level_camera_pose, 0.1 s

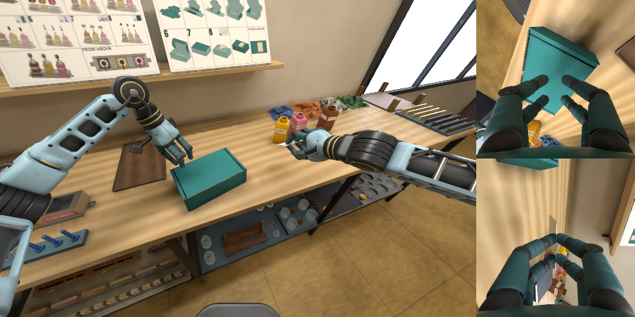R 183 319 414, -38 50 78, -22 -87 45, 0, tips 18 -4 131, 19 7 131, -19 6 131, -19 -6 130. L -179 346 368, 30 95 0, -80 25 54, 18, tips 19 16 131, 19 -18 131, -19 -19 131, -19 16 131. Base. Head 0 43. Camera 495, 0 68 73, 100 0 0
R546580354462550578478413545000t500500500i500500500m500500500r500500500 L455586342530595500420525554018t500500500i500500500m500500500r500500500 B500500500 E500500

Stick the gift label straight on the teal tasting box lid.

R527580351461552576476414546000t500511495i500483491m500484491r500513493 L453586345522598501424517563010t500495500i500505500m500505500r500494500
